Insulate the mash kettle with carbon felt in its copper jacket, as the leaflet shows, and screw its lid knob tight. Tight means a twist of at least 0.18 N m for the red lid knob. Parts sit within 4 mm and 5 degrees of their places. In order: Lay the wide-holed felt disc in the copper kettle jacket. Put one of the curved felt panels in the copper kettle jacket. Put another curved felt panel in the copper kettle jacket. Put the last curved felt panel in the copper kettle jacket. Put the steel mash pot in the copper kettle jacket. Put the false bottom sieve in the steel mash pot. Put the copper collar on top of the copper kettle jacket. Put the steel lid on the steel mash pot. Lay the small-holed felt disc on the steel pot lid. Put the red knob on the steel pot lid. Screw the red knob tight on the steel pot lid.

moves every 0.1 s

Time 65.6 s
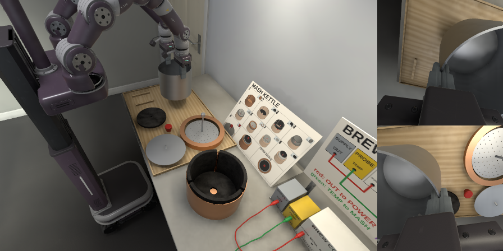C544 R494644486501600500550500413004e455537455 L471644526500600500550500413004e420541512

R505484457500496501500 L502483454500496500500
R506484457499496501500 L503483454500496500500
R506484458499495501500 L503484454500496500500
R506484458499495501500 L502484454500496499500
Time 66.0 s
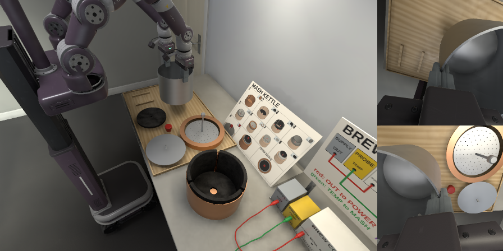C544 R497638468500600501554500416004e455529444 L472638507499600500554500416004e419537501

R505484458499495501500 L501484454500496499500
R504484458499495501500 L501483454500496499500
R504484458499496501500 L501484454500496499500
R505484458499496501500 L501484454500496499500
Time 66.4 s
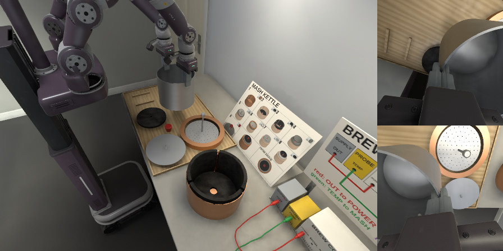C544 R500632450500600500559500419004e455524433 L473632488499600500559500419004e417533491

R506485460499495501500 L502485456500496499500
R506485462500496500500 L502486459500496499500
R504488471500497500500 L501488468500497499500
R502491481499497500500 L499491478
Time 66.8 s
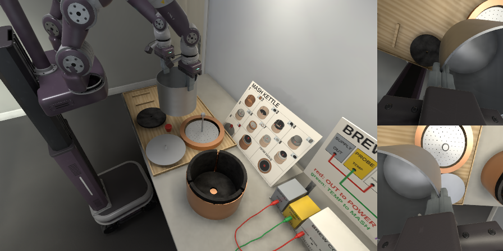C544 R503627436500600501562500422004e454520424 L474627472500600500563500422004e416532482

R500494491 L499495489
hold
hold
hold
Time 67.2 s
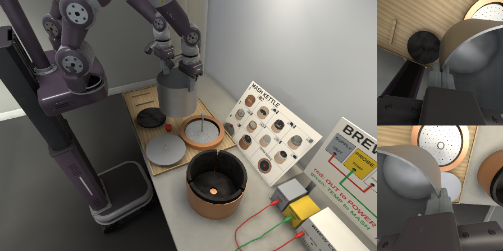C544 R503626432500600500564500423004e453520423 L474626468500600499564500423004e416533481

hold
B500495499
B500487497
L499498499 B500478495
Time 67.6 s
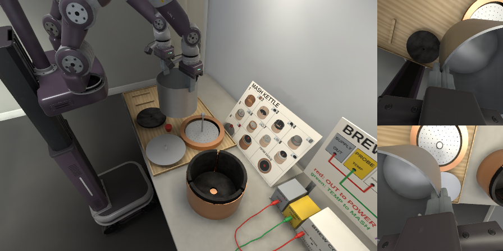C544 R504626431500600500563499423004e455520421 L474626467500600499563500423004e417533479

B499469493
B499460491
B499453489
B499447487
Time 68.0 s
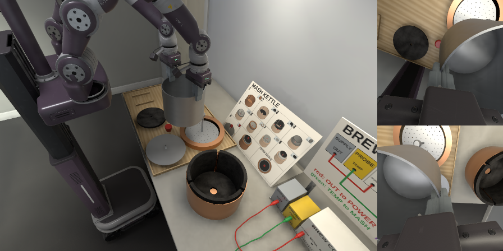C544 R512626413500600500561500421004e462520405 L483626450500600499561500421004e426533464

B499442486
L499498499501500499500 B499438486
B498436485
B498435485
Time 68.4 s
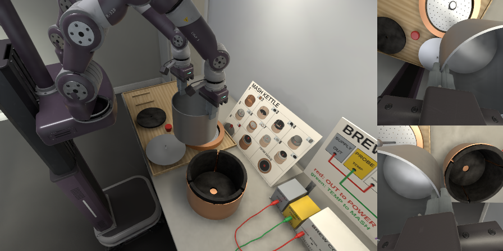C544 R523626385500600500558500419004e473520379 L496626422500600500558500419004e439533439

B498437485
B498439486
B499443486
B499448488
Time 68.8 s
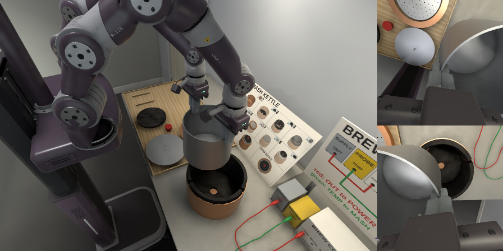C544 R533626355500600500555500416004e483520352 L508626394500600500555500416004e452532414

B499455489
B499462491
B500470493
B500479495
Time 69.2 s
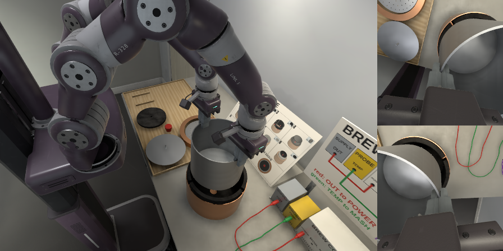C544 R539626338500600500552500415004e488520335 L515626377500600500553500415004e459532397

B500489497
hold
hold
hold
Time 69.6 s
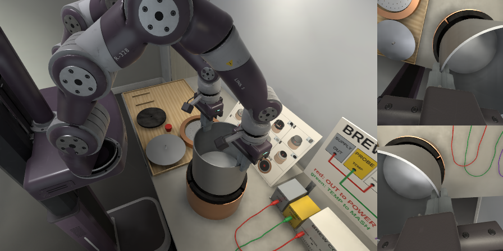C544 R540626333500600500552500414004e489520332 L516626373500600500552500415004e460532395

hold
hold
R499500500 L499500500
R498501503 L497502503
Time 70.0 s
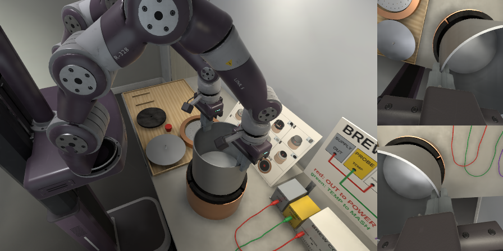C544 R540626333500600500552500414004e490520332 L516626373500600500552500415004e460533394

R497504504 L497505504
R497508502 L497509504
R498512501 L498512502
R498514499 L498514500
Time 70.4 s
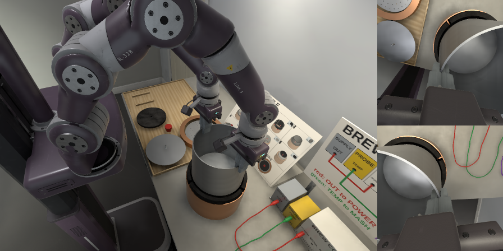C544 R540629335500600500552500414004e492522332 L516630374500600500552500415004e462534394

R499519499 L499520500
R499525499 L499526500
R498530500 L498530501
R497531500 L497531501
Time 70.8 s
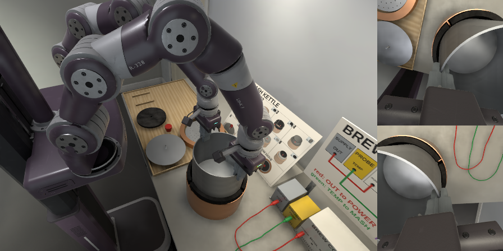C544 R540641334500600500552500414004e497529332 L516642374500600500552500415004e465541393

R498531500 L498532501
R498531500 L498532501
R498530501 L497531501
R498528501 L497529501
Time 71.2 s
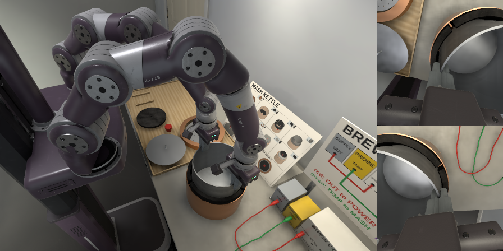C544 R540656334500600500552500415004e504538333 L516656374500600500552500415004e469550392

R497522501 L497523501
R498515500 L497515501
R498508500 L498509501
R498505499500500500500 L498506501
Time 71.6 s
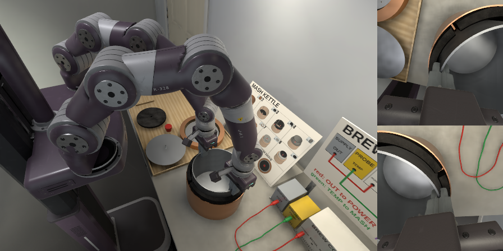C544 R540663334500600500552500415004e507545333 L516664374500600500552500415004e471556391

R498502500
hold
hold
R498501500500500500518 L498502501500500501518
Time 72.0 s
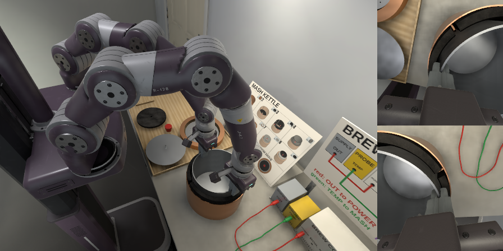C544 R540664334500600500552500415004e507545333 L516664374500600500552500415004e471556391

L498501501
R499501500
hold
R499498501 L498500501
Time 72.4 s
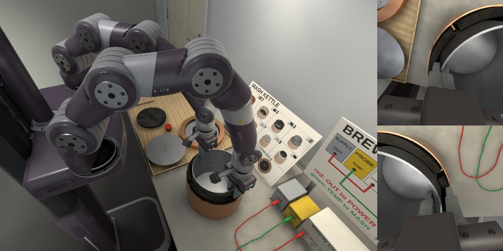C544 R540665334500600500552500415022e507546333 L516665374500600500552500415006e471556391

L498498501
L498489500
R498496500 L498478500
R498488501 L497465503500501500500
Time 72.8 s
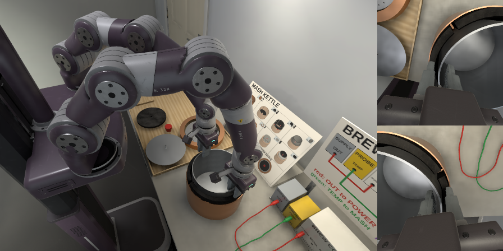C544 R540664334500600500552500415022e507545333 L516661374500600500552500415022e470553391

R497480504 L495458508500503500500
R493474516 L492469524500510500500
R488473530500500500534 L488488542500516500500
R484482543 L486504552500519501500
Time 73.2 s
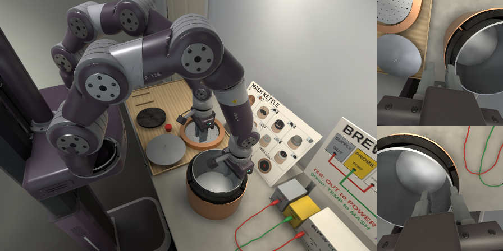C544 R537654342501600500552500414051e502537337 L513649386501600500537499407022e466542398

R482493550 L486512553500520501500
R481499552 L486516553501521500500
R480500552 L485517552501521500500
R479500553 L485517552501521500500
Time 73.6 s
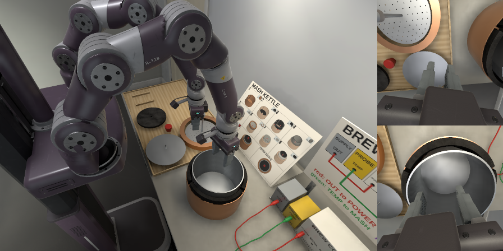C544 R531653361500600500552499414056e498535350 L509655405500600499512499401022e467542410

R479499553 L484517552501520500500
R480499552 L484517553501520500500
R481500552 L485517553501520500500
R481500552 L485517553500520500500
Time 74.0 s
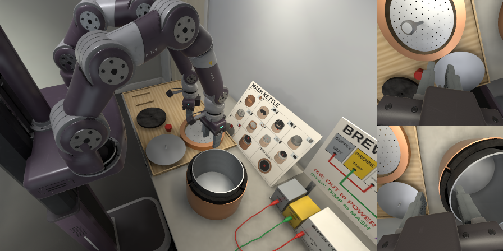C544 R523654386501600499552499414056e492537364 L502663430500600499479499402022e468545423

R481500552 L486517552500520500500
R480500552 L486517552501521500500
R480499552 L486516552501521499500
R481499552 L485516552501520499500
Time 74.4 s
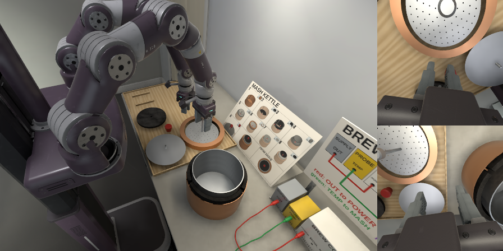C544 R515653408501600499552499414056e486540376 L497670452500600498451499413022e467550439

R481500552 L485517552501520500500
R482500550 L486517551501520500500
R483500545 L486517551501520500500
R486500534 L486515549502520499500
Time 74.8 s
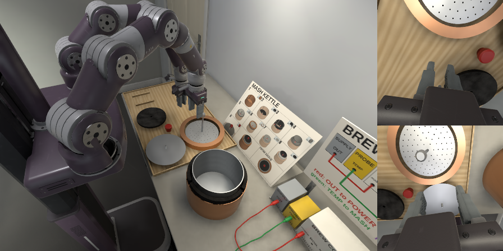C544 R509654428500600499552499414056e481546387 L492678473500600498428499431022e463559454

R491500522 L487513544502518499500
R495499510 L491510533501513500500
L494507521501509500500
L497502510
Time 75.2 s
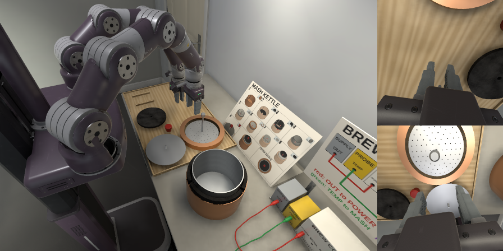C544 R507654432500600500552500415056e479548389 L489682486500600499417499444022e460565463

R500500498500500500500
hold
hold
R505504502
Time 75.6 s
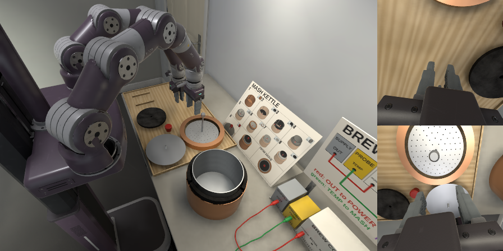C544 R507654432500600500552500415056e479549390 L488682487500600499417500445022e460565463

R511509506
R517516510
R521520513
R522523513
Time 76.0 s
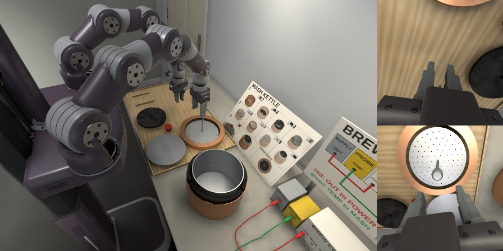C544 R515661437500600499552499415056e483559392 L489682487500600500417500445022e460565463

R519522511
R512520506
R505518502 L499499498
R501517500
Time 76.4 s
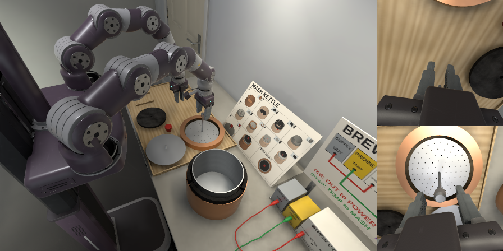C544 R520670440500600499552499415056e486572394 L489682486500600500417500444022e460565463

R500517499
R500515498
R500512498
R499507499
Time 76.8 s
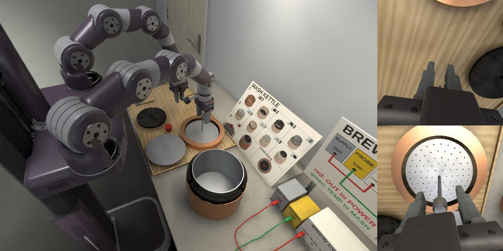C544 R520676440500600499552499415056e486578394 L489682486500600499417500444022e460565463

R499502499
hold
R499499498501500500460
R499499498500500500460
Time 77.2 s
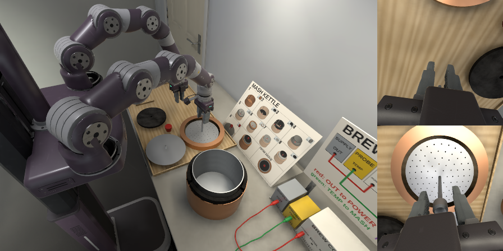C544 R520677440500600500552500415029e486579394 L488682486500600499417500444022e460565463

R500498498500500500471
hold
hold
R499498499
R499498499500500500490
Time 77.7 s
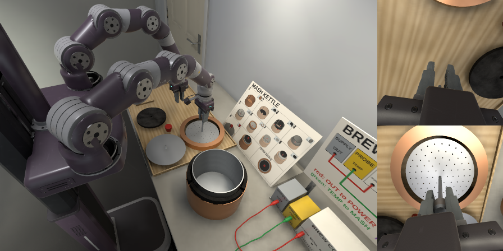C544 R520677440500600500552500415021e486579394 L489682486500600499417500444022e460565463

hold
hold
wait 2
R499498497
hold
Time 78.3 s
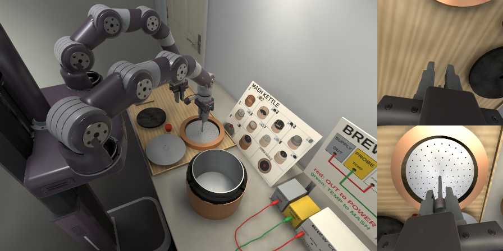C544 R520677440500600500552500415021e486579394 L489682486500600499417500444022e460565463

hold
hold
R500487499
R499475498
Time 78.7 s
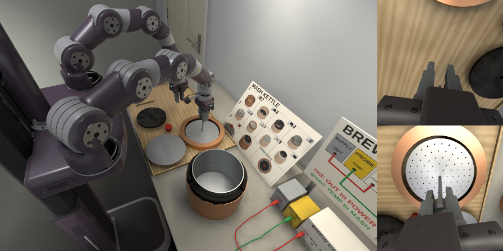C544 R520674440500600500552500415021e486577394 L489682486500600499417500444022e460565463

R499460495
R499451490
R502449479
R503453467500500500500
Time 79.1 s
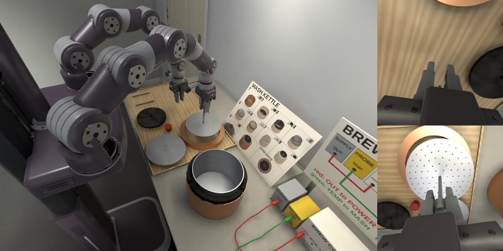C544 R520655434501600501552500415021e486559390 L488682486500600499417500444022e460565463

R504458458
R504460454
R505462452
R505463452
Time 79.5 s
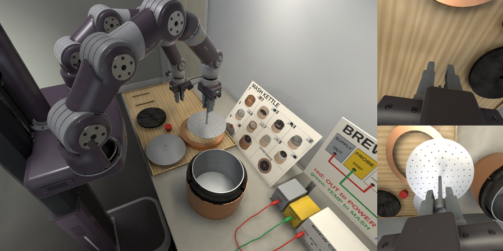C544 R522639416501600501552500415021e485539378 L489682486500600499417500444022e460565463

R504467450
R504471448
R505477445
R506484442
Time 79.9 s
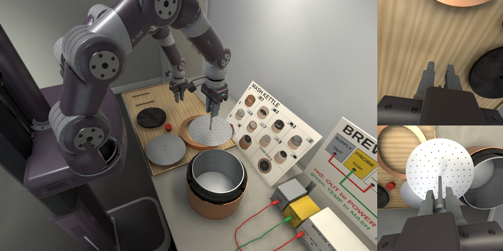C544 R524629394500600501552501415021e483525364 L489682486500600499417500444022e460565463

R506490441
R506494441
R505496440
R506497441
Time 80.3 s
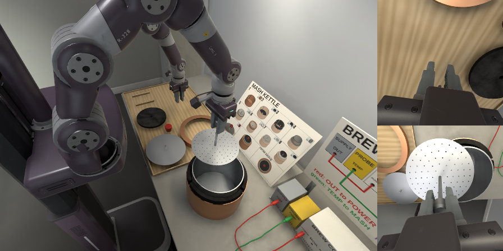C544 R526627373500600501552501415021e482519351 L489682486500600499417500444022e460565463

R505501444
R503507451
R501512468
R500515486
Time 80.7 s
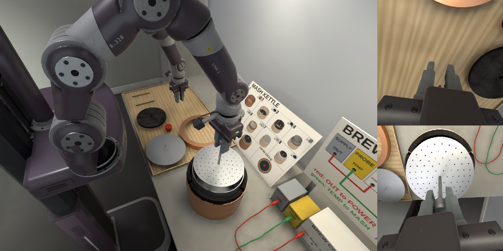C544 R528630354500600501552500415021e484519342 L489682486500600500417500444022e460565463

R499510497
hold
hold
hold
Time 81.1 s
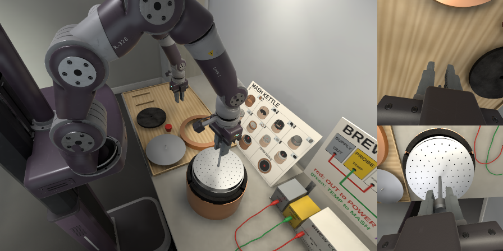C544 R528632354500600500552500415021e486520342 L489682486500600500417500444022e460565463

R499499498
hold
R499502500
R499507501
